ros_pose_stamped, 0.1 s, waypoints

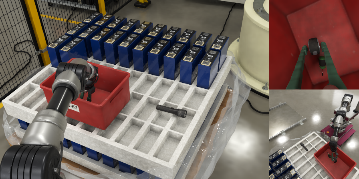R 673 387 491, 6 33 -94, 98 -18 0, 52. Camera -239 -504 1558, 66 41 -63, 48 -87 -6
pose: {position: {x: 0.6733, y: 0.3865, z: 0.4907}, orientation: {x: -0.756, y: -0.631, z: -0.133, w: 0.111}}
gripper: {position: 0.0520}

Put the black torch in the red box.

pose: {position: {x: 0.6751, y: 0.3718, z: 0.5803}, orientation: {x: -0.757, y: -0.630, z: -0.134, w: 0.110}}
